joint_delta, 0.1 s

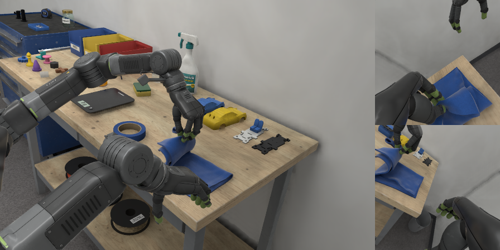R joints 128 34 -86 83 -84 65 -166, 636 -86 105, 11 9 -99, 78 61 14, 80, tips 15 -1 124, 21 94 126, 4 94 125, -13 95 121, -28 96 107. L joints -41 140 78 72 116 -70 -8, 638 202 113, 0 1 -100, -76 65 1, 3, tips 15 -34 125, 22 -52 126, 4 -53 125, -13 -47 122, -27 -49 109. Torso joints 116. Camera 632 -619 595, 1 88 -47, 100 3 8

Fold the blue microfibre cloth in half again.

R500500500501500500500499t500500500i500500500m500500500r500500500l500500500 L486518496486496517502497t505461481i497521490m500511495r500500500l500500500
